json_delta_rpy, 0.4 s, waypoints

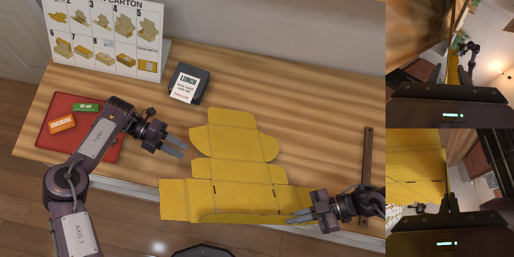R 376 -150 1027, -39 83 -40, -92 -30 27, 2. L 507 199 1025, -23 -96 -19, 35 -26 90, 40. Base. Camera 258 108 2023, 31 7 -95, 21 -98 0

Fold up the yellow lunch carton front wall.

{"right": {"position": {"x": 0.0, "y": 0.6, "z": 0.3}, "rotation": {"roll": 0.5, "pitch": 0.2, "yaw": 0.0}, "grip": 0.00}, "left": {"position": {"x": -23.5, "y": -69.1, "z": -18.7}, "rotation": {"roll": -0.4, "pitch": -0.1, "yaw": 0.0}}}
